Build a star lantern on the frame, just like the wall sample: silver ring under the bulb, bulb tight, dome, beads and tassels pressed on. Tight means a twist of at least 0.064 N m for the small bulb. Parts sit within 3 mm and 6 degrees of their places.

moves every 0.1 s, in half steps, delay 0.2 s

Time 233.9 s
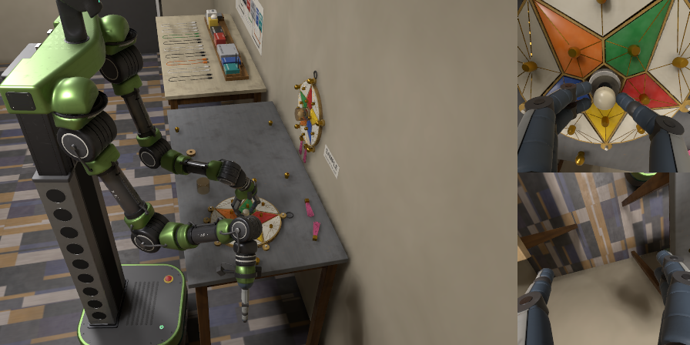C540 R500787439499600500495500600126t500425646i512574647m488574647e423764480 L498814557500600498586501552031t500525645i512477647m488477646e406767588

L498498501500422500500
L497498502501422502500
L498498501501430502500
L498498501501454502500
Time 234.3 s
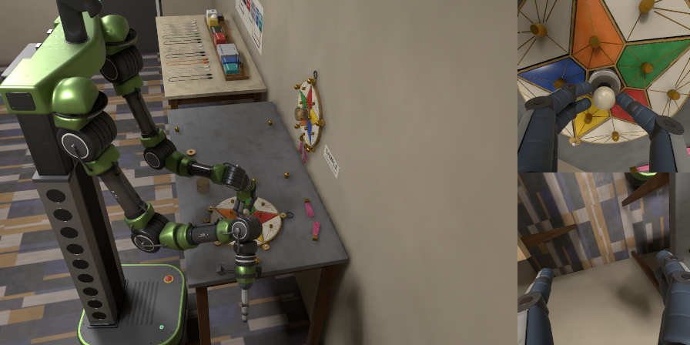C540 R501787439499600500495500600126t500425646i512574647m488574647e423764480 L497814557501600498553501585031t500525645i512477647m488477646e412765584

hold
L499498503500494500500
hold
hold
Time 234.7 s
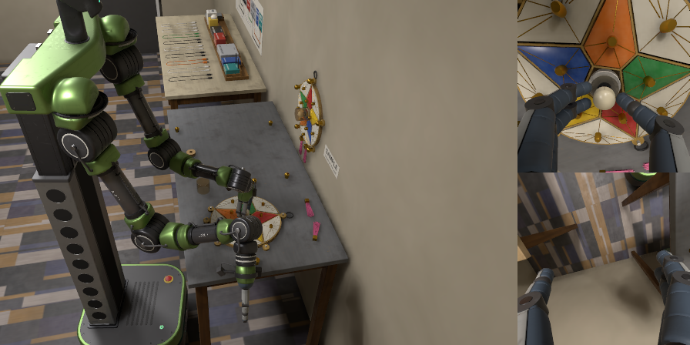C540 R501787439499600500495500600126t500425646i512574647m488574647e423764480 L498814557501600499534501594031t500525645i512477647m488477646e415763582

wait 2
Lt500496500i500506500m500504500
hold
Lt500496500m500504500
Lt500496500i500506499m500504500
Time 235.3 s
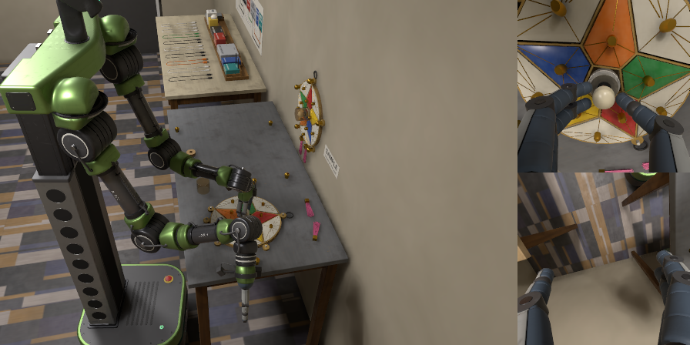C540 R501787439499600500495500600126t500425646i512574647m488574647e423764480 L498814557501600499534501594026t500522645i512480647m488479646e415763582

Lt500501500i500506500m500504500
Li500501500m500504500
Lm500505500
Lm500505500
Lt500497499i500504498m500501499
